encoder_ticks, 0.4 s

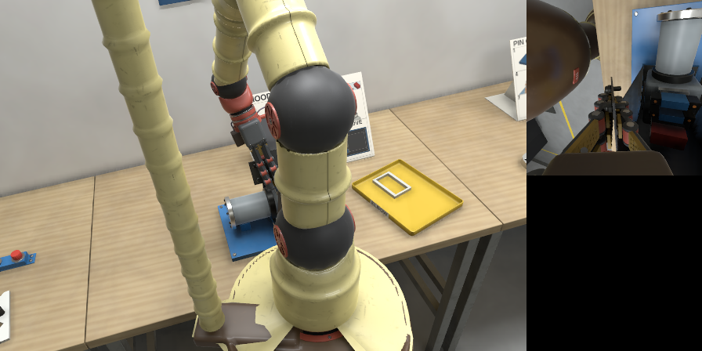R joints -26 1 38 105 -13 56 -76, 377 109 252, -22 -32 -92, 90 31 -32, 3. Torso joints 379. Base. Camera -447 -5 969, 76 13 -64, 9 -99 -9
1755,2061,2486,3240,1896,2689,1182,3,379,0,0,2048

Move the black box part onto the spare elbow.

1746,2046,2492,3255,1871,2673,1219,0,378,0,0,2048
